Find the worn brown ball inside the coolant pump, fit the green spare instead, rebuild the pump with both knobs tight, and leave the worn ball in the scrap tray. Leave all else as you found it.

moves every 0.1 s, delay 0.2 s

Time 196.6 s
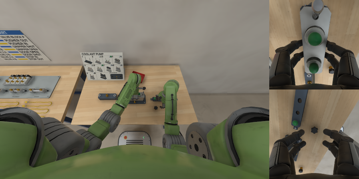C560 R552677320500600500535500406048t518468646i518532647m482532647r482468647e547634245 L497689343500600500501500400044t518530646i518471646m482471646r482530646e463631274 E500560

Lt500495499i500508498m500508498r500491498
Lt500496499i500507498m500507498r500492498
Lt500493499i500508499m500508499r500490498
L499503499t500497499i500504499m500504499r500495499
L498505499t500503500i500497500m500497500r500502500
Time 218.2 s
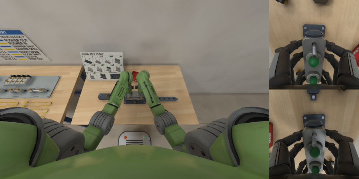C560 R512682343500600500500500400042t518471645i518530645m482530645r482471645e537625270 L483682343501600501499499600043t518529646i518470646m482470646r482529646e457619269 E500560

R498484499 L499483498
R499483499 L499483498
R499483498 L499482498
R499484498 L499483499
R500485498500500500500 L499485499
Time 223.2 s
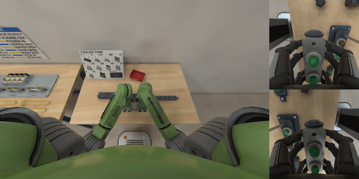C560 R512673311500600500500500400042t518471645i518530645m482530645r482471646e548620244 L483673311500600500499500600043t518529646i518470646m482470646r482529645e447622244 E500560

R501519497 L500520497
R501516498e501502498 L500517498
R501514499 L499515499
R500511500 L499512499
R501509500 L499509498
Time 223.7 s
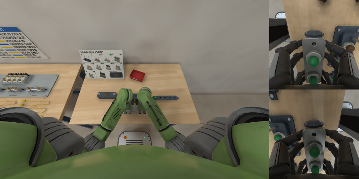C560 R512685310500600499500499400042t518471645i518530645m482530645r482471646e548624242 L484685310500600500500500600043t518529646i518470646m482470646r482529645e447627242 E500560

R501506499 L500505498
R500503499 L499503498
L499501499
hold
hold
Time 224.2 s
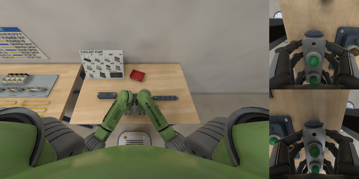C560 R512690310500600500501500400043t518471645i518530645m482530645r482471645e548625242 L483690310500600501499499600043t518529646i518470646m482470646r482529646e446629242 E500560

R501498499
R501499499 L500499499
R500500499 L500501499
R500501499 L500501499
R499502499 L500501499
R499501498 L500501499
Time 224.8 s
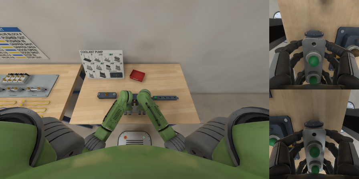C560 R512691311500600500501500400043t518471645i518530645m482530645r482471645e548626242 L483691310500600501499499600043t518529646i518470646m482470646r482529646e446629242 E500560

R500500498
R500499499 L501499499
R500499499
hold
hold
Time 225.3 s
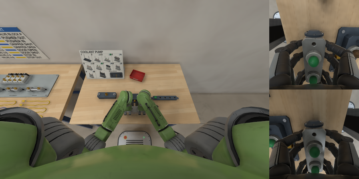C560 R512692311500600500501500400043t518471645i518530645m482530645r482471645e548626243 L483692310500600501499499600043t519529646i518470645m482470646r482529646e446629243 E500560

R500499499 L500499499
L500500499
R500500499 L500501499
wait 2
R500501499t500517495i500475493m500474492r500525492 L500502499t500483494i500526492m500526492r500475492
Rt500501500i500499500m500499500r500501500 L500501499t500499500i500501500m500501500r500499500
R500500499t500499500i500501500m500501500r500499500 Lt500501500i500499500m500499500r500501500
Rt500499500i500501500m500501500r500499500 Lt500501500i500499500m500499500r500501500
Rt500499500i500501500m500501500r500499500 Lt500501500i500499500m500499500r500501500
Rt500498500i500502500m500502500r500499500 Lt500502500i500499500m500499500r500502500
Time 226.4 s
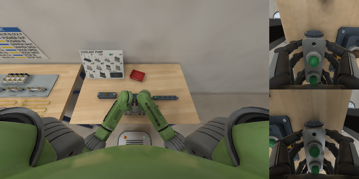C560 R512692311499600500500500400047t518469646i518532646m482532646r482469646e548626243 L483692311500600501499499600047t519531646i518468646m482468646r482531646e447630243 E500560

Rt500491500i500509500m500509500r500490500 Lt500509500i500492500m500492500r500509500
Rt500487501i500513501m500513501r500486501 Lt500513500i500486500m500486500r500513500
Rt500490501i500510501m500510501r500489501 Lt500511501i500490501m500489501
Lm500495501
Lm500499500
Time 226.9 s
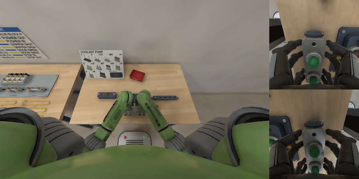C560 R512692311500600500500500400064t518460646i518540646m482540646r482461646e548626243 L483692311500600501499499600063t519540646i518460646m482460646r482539646e447630243 E500560

Lr500501501
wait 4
R500500499
R500501499
hold
hold
hold
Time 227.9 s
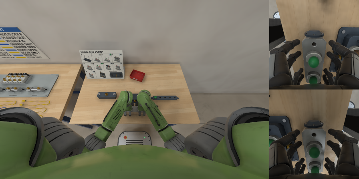C560 R512692311500600500500500400073t518455647i518545647m482545647r482455647e548626243 L483692311500600501499499600074t519545647i518455647m482455646r482545647e447630243 E500560

R500493500e500492500 L498494499e500492499
R499486499 L494487499
R499481499 L488480499
R500481498 L482476499
R499480499 L476474498
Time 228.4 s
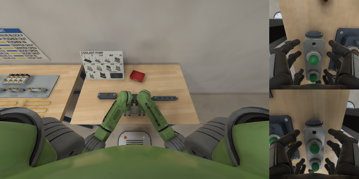C560 R512691310500600500500500400073t518455647i518545647m482545647r482455647e548626243 L482691310500600501499499600074t519545647i518455647m482455646r482545647e446629242 E500560

R500483499 L471477498
R500487500 L467480498
R500489501500501500500 L465483498
R499487502500503500500 L466485496e502495490
R497483502500504499500 L469487495
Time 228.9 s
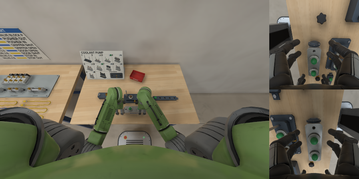C560 R512682311500600500500500400073t518455647i518545647m482545647r482455647e548623243 L467679310501600501499499600074t519545647i518455647m482455646r482545647e445624237 E500560

R492480505500504499500t500505500i500494500m500494500r500506500 L475491496
R487480510500504500500t500502500i500498500m500498500r500502500 L482495497e503501497
R483483515500505500500t500505499i500493499m500493499r500507499 L491497498
R483487518499505500500t500513498i500481497m500481497r500519497
R483490520499505500500t500502500i500497500m500497500r500503500
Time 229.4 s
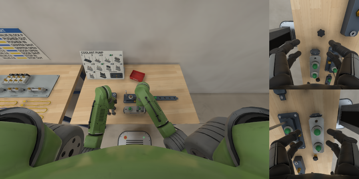C560 R508673314500600500493500400067t518458647i518542647m482542647r482458647e546620247 L454674308501600501499499600074t519545647i518455647m482455646r482545647e447622233 E500560

R484493522500506500500t500509500i500489499m500489499r500511499
R486497523501506500500t500497501i500506501m500506501r500494501
R487500523501505501500t500500501i500503501m500503501r500497501 L500500499
R489504523501505501500
R490507523501505500500i500500501m500499500r500501500
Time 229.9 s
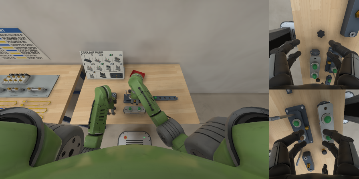C560 R499669326501600499483499402049t518466646i518532646m482532646r482468646e539617259 L454673308500600501499499600074t519545647i518455647m482455646r482545647e447623232 E500560

R492511522501505500500t500505499i500493499m500493499r500508499
R492515520501505500500t500503500i500498500m500498500r500502500
R493519518501505500500t500505499i500494499m500494499r500506499
R494521515501505501500t500501500i500501500m500500501r500499500
R497521509501505501500i500501500
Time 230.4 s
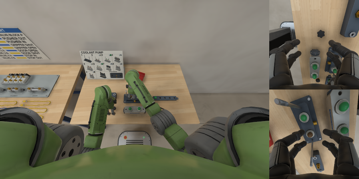C560 R494675338501600499474499404046t518469647i518531647m482531646r482470646e532617271 L454674308500600501499499600074t519545647i518455647m482455646r482545647e447623232 E500560

R499519504501504500500i500501500m500502500
R500514501501503500500
R500509500
R501505499
hold
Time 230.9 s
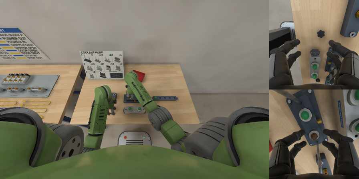C560 R492685342501600499467499406045t518470646i518531646m482531646r482469646e530619275 L454674308500600501499499600074t519545647i518455647m482455646r482545647e447623232 E500560

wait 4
L501499499
hold
hold
L501500499
hold
hold
R500502499m500499500e500495501 Le500495500
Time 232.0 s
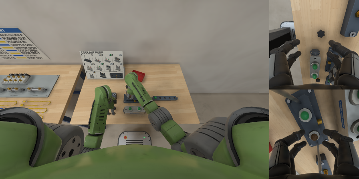C560 R493686342500600500467500406045t518470646i518531646m482531646r482469646e530620275 L454674308500600501499499600074t519545647i518455647m482455646r482545647e447623232 E500560

R500505499m500500501
R500509499t500504499i500494499m500495499r500505499
R500512500t500501500i500499500m500499500r500501500
R500512501t500504499i500495499m500495499r500505499
R500511500t500499500i500500501m500500501r500500501
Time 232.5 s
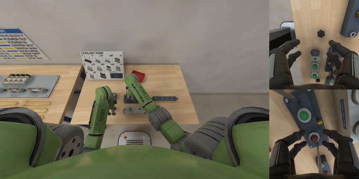C560 R492690342500600500467500406041t518471646i518528646m482529646r482471646e530620275 L454675308500600501499499600074t519545647i518455647m482455646r482545647e447623232 E500560

R501509499t500499501i500501501r500499501
R501506500
Rm500501500r500499500
R500500499
hold
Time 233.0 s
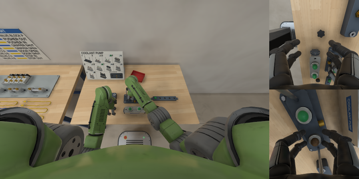C560 R492696343501600500467500406041t518471647i518528647m482529647r482471647e530622276 L454675308500600501499499600074t519545647i518455647m482455646r482545647e447623232 E500560

hold
R501500498t500504500i500497500m500497500r500503500
R501500497t500505499i500494499m500494499r500505499
Rt500513496i500481495m500481495r500518495
Rt500502499i500497499m500497499r500502499
Rt500498501i500504501m500503501r500497501
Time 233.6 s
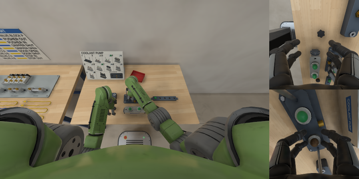C560 R492696342500600500467500406033t518475646i518524646m482525646r482475646e530622276 L454675308500600501499499600074t519545647i518455647m482455646r482545647e447623232 E500560

Rm500507502r500494502
hold
hold
R501499499t500505500i500496500m500495500r500504500
Rm500495500
Rt500505500i500495500m500495500r500504500
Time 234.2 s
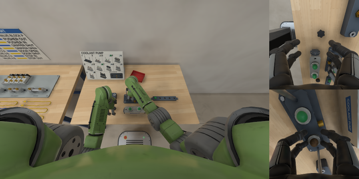C560 R492696342500600500467500406033t518476647i518525646m482525647r482475646e530622276 L454675308500600501499499600074t519545647i518455647m482455646r482545647e447623232 E500560

Rt500503500i500495500m500496500r500504500
Rt500501500i500499500m500498500r500501500
Rt500505498i500494498m500493498r500506498
Rt500509497i500488496m500486495r500513496
Rt500513495i500482493m500480492r500519493
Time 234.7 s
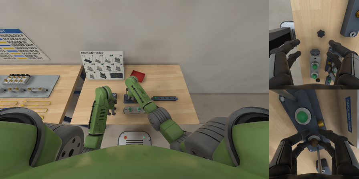C560 R493696342500600500467500406021t518482647i518519646m482520647r482480646e530622276 L454675308500600501499499600074t519545647i518455647m482455646r482545647e447623232 E500560

Rt500509496i500487494
Rt500492503i500509504m500499501r500501501
hold
Rr500502501
Rr500503500
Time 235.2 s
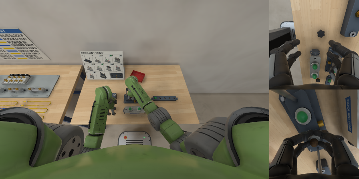C560 R493696342500600500467500406000t518491643i518507642m482518646r482481646e530622276 L454675308500600501499499600074t519545647i518455647m482455646r482545647e447623232 E500560

R501499499r500504499e500494501 Le500495500
R500496499i500501500
R500491499m500497499r500505499
R501487499
R501483499m500496498r500505499
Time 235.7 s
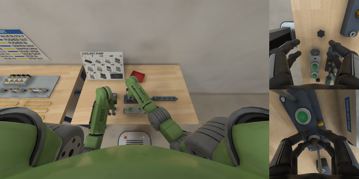C560 R493696342500600500467500406018t518483646i518517647m482519648r482481647e530622276 L454677308500600501499499600074t519545647i518455647m482455646r482545647e447623232 E500560

R502483499
R503484499m500495498
R504485499r500505498
R503486500
R502489499m500494498r500506498
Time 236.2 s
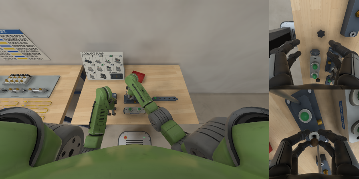C560 R493689342500600500467500406018t518483646i518517647m482519647r482481647e531620275 L454676308500600501499499600074t519545647i518455647m482455646r482545647e447623232 E500560

R502494498
R501497499
Rm500493498r500506498
hold
R501499499
